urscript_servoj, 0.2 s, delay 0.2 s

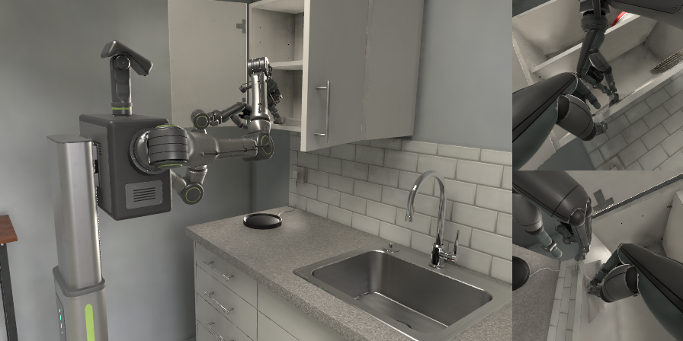R joints 85 -3 84 18 -110 -30, 738 62 1426, 48 -18 -86, 46 88 7, 0, tips 17 45 149, 23 59 149, 8 53 75, -12 51 66, -26 50 60. L joints 48 8 134 10 -82 11, 679 121 1386, 81 -26 -53, -50 16 -85, 16, tips 18 -32 148, 18 -80 150, 7 -52 88, -12 -48 79, -26 -47 71. Torso joints 831. Camera -367 -1329 1530, 57 80 -20, 81 -58 0
servoj([1.4841, -0.0469, 1.4597, 0.3090, -1.9167, -0.5287]) # right
rq_move(255) # right
set_thumb([0.017, 0.045, 0.149]) # right
set_index([0.023, 0.059, 0.149]) # right
set_middle([0.008, 0.053, 0.075]) # right
set_ring([-0.012, 0.051, 0.066]) # right
set_little([-0.026, 0.050, 0.060]) # right
servoj([0.8298, 0.1451, 2.3363, 0.1774, -1.4380, 0.1880]) # left
rq_move(219) # left
set_thumb([0.018, -0.032, 0.148]) # left
set_index([0.018, -0.080, 0.150]) # left
set_middle([0.007, -0.052, 0.088]) # left
set_ring([-0.012, -0.048, 0.079]) # left
set_little([-0.026, -0.047, 0.071]) # left
set_torso([0.831])

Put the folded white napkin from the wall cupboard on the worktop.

servoj([1.5310, -0.0431, 1.3405, 0.2525, -1.8207, -0.6033]) # right
set_thumb([0.021, 0.076, 0.136]) # right
set_index([0.026, 0.031, 0.135]) # right
set_little([-0.026, 0.050, 0.061]) # right
servoj([0.8302, 0.1448, 2.3369, 0.1775, -1.4390, 0.1881]) # left
rq_move(220) # left
set_middle([0.008, -0.052, 0.088]) # left
set_ring([-0.013, -0.048, 0.079]) # left
set_little([-0.025, -0.047, 0.071]) # left
